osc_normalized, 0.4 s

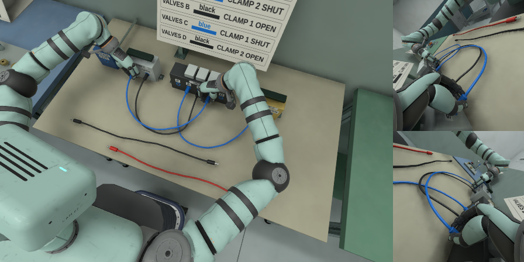R 610 -155 44, -1 0 -100, 7 100 0, 9, tips 12 26 105, 19 47 105, 5 48 105. L 618 163 44, 0 0 -100, 15 99 0, 8, tips 13 -30 104, 19 -52 105, 5 -50 105. Base. Camera 240 -246 687, 35 12 -93, 33 -94 0

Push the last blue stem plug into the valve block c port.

[0.031, -0.011, 0.001, 0.000, 0.000, 0.000, 1.00, 0.000, 0.000, 0.000, 0.000, 0.000, 0.000, -0.002, -0.008, -0.006, 0.033, 0.009, 0.006, 0.000, 0.000, 0.000, 1.00, 0.008, -0.061, -0.041, -0.004, 0.035, -0.020, -0.004, 0.035, -0.023, 0.000, 0.000, 0.000]
